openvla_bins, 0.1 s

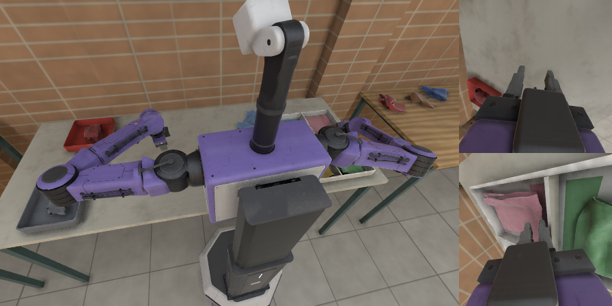R 585 -107 1202, -14 10 98, 16 98 -8, 17. L -309 -45 979, -10 35 93, 35 89 -30, 44. Base. Camera 1667, 3 -65 -76

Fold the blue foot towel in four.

128 127 123 128 128 128 45 128 128 128 128 128 128 119 128 128 128
